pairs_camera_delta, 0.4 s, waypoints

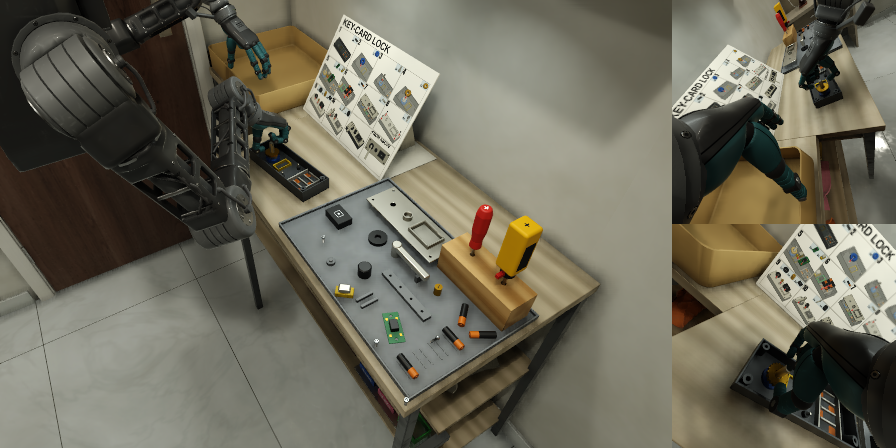R -171 -204 1248, 2 73 69, 76 -46 46, 29, tips 17 17 107, 17 76 107, 6 44 70, -10 40 63. L -260 -445 1333, 1 71 70, -84 -38 40, 96, tips 15 12 123, 21 -106 124, 4 -106 125, -13 -107 122. Base. Camera 783, -1 -71 -71

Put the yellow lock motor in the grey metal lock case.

R: position x=+12 y=-10 z=-52 grip=+1 thumb thumb_x=+0 thumb_y=+0 thumb_z=+0 index index_x=+0 index_y=+0 index_z=+0 middle middle_x=+0 middle_y=-1 middle_z=+3 ring ring_x=+0 ring_y=+0 ring_z=+3 | L: position x=+0 y=+0 z=+0 rotation rx=+0.0 ry=-0.5 rz=-0.4 | base forward=+0 left=+0 turn_left=+0.0
